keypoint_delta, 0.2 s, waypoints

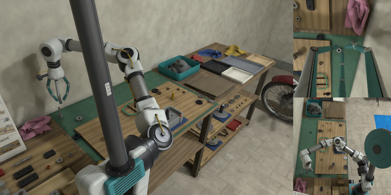R -434 695 981, -4 100 3, -32 -4 95, 24, tips 0 -18 199, 16 9 200, -16 9 200. Base. Camera 872, 2 56 83, 100 -3 0

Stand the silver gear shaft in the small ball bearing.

R487519519500500501500500501i499499500m500500500 B500500500
